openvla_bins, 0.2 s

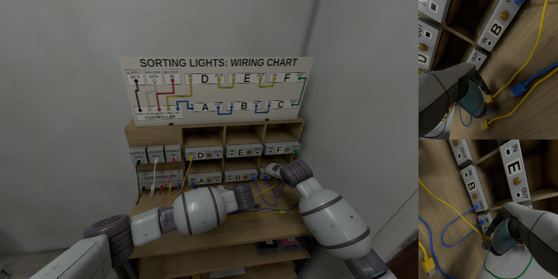R 359 214 791, 49 59 64, -44 -47 77, 3, tips 21 40 153, 24 72 155, 9 56 79. L 34 339 779, -43 80 42, 14 52 -84, 14, tips 21 -34 153, 23 -82 155, 9 -55 93. Base. Head 0 29. Camera 694, 0 -88 -48

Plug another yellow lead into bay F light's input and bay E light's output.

128 128 128 128 128 128 0 128 128 128 128 128 128 128 128 128 128 129 129 128 128 128 30 128 128 128 128 128 128 128 128 128 128 128 128 128 128
